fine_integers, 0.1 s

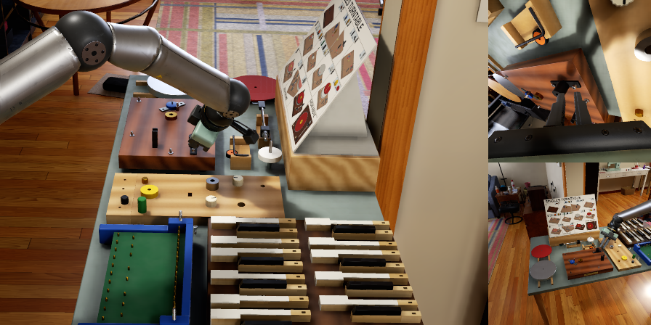R 525 476 851, -32 58 -75, -36 -81 -47, 14. Base. Camera 544 -995 1673, 5 86 -51, 100 -3 5
52450,47637,85128,-24810,3508,5633,1401,0,0,0

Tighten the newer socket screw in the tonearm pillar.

52489,47768,84987,-25445,-428,3923,1401,-6,10,0
